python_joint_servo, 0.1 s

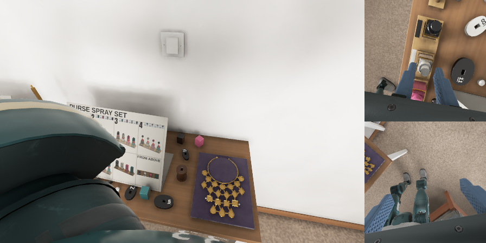R joints -21 137 35 115 -48 77 -137, 373 -242 463, 0 0 -100, 0 -100 0, 110. L joints 65 114 -131 75 -66 31 -110, -19 726 109, -11 16 -98, 86 52 -1, 30. Torso joints 498. Base. Head 42 42. Camera 91 56 672, 55 50 -67, 67 -74 0
right.servo_j([-0.361, 2.384, 0.606, 2.013, -0.845, 1.346, -2.387])
right.gripper.move(0.110)
left.servo_j([1.142, 1.997, -2.290, 1.311, -1.145, 0.548, -1.918])
left.gripper.move(0.030)
torso.move(0.498)
base.move(0.000, 0.000, 0.000)
head.move(0.733, 0.733)

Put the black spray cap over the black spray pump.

left.servo_j([1.120, 2.011, -2.259, 1.325, -1.154, 0.558, -1.912])
head.move(0.732, 0.733)
